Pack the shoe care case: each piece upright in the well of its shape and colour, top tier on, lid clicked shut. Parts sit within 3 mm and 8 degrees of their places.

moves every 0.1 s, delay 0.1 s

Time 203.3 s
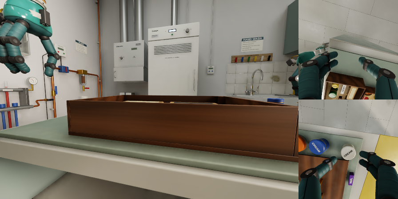C505 R644502352500600500600500494055t500463645i512535646m488535647e623457281 L430488323500600500505500600051t500535646i512467647m488467647e381452270

R500505501
R500505501
R501505501
R500505501
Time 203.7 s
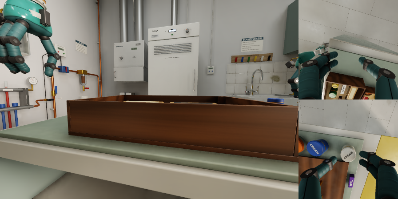C505 R644505352500600500600500494055t500463645i512535646m488535647e623458282 L430488323500600500505500600051t500535646i512467647m488467647e381452270

R500506501
R500506501
R500505501
R500505501
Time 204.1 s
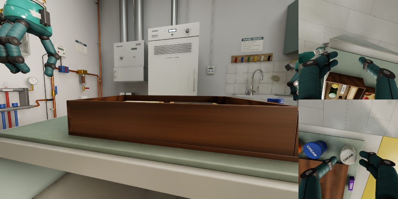C505 R644507353500600500600500494055t500463645i512535646m488535647e623458282 L430488323500600500505500600051t500535646i512467647m488467647e381452270

R499505501
R499505501
hold
R500501500
